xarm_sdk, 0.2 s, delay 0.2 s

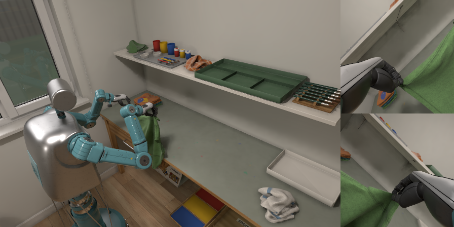R 546 -181 1112, 46 4 -89, 89 6 46, 0, tips 16 45 122, 21 57 125, 3 53 123. L 546 128 1060, 35 -3 -94, -93 8 -35, 0, tips 13 -51 120, 22 -50 123, 5 -57 125. Base. Camera -160 -1210 1875, 54 66 -52, 73 -67 -9
right.set_servo_cartesian([545.5, -181.5, 1111.9, 152.8, -0.2, 94.2])
right.set_gripper_position(0)
right.move_thumb(15.6, 45.1, 122.0)
right.move_index(21.1, 57.3, 125.3)
right.move_middle(3.3, 52.6, 123.3)
left.set_servo_cartesian([546.1, 127.7, 1060.2, -159.7, -0.1, -94.9])
left.set_gripper_position(0)
left.move_thumb(12.7, -51.4, 119.9)
left.move_index(21.6, -50.0, 123.2)
left.move_middle(5.4, -57.4, 125.5)
base.move(0.0, 0.0, 0.0)

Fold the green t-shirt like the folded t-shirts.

right.set_servo_cartesian([545.6, -181.2, 1112.1, 152.8, -0.2, 94.2])
right.move_thumb(20.8, 77.2, 102.9)
right.move_index(19.5, 30.0, 111.2)
right.move_middle(4.7, 43.5, 117.9)
left.set_servo_cartesian([546.2, 128.0, 1060.3, -159.7, -0.1, -94.9])
left.move_thumb(20.0, -78.2, 102.4)
left.move_index(19.1, -31.2, 112.2)
left.move_middle(5.2, -43.2, 117.9)
base.move(28.1, 2.7, 0.0)
